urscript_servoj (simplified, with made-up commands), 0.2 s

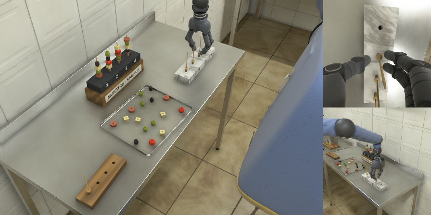R joints 100 63 -124 94 -67 2 -65, 701 -592 87, -4 -3 -100, -100 -7 4, 26, tips 0 -25 177, 15 24 178, -15 24 178. Torso joints 859. Base. Camera 46 667 1070, 41 -58 -71, -82 -58 0
servoj([1.7422, 1.1008, -2.1657, 1.6331, -1.1737, 0.0362, -1.1261])
rq_move(211)
set_thumb([0.000, -0.025, 0.177])
set_index([0.015, 0.024, 0.178])
set_middle([-0.015, 0.024, 0.178])
set_torso([0.859])
set_base([0.000, 0.000, 0.0000])

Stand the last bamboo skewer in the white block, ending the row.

servoj([1.8282, 1.1132, -2.1770, 1.6644, -1.2393, 0.0655, -1.1167])
rq_move(210)
set_torso([0.860])
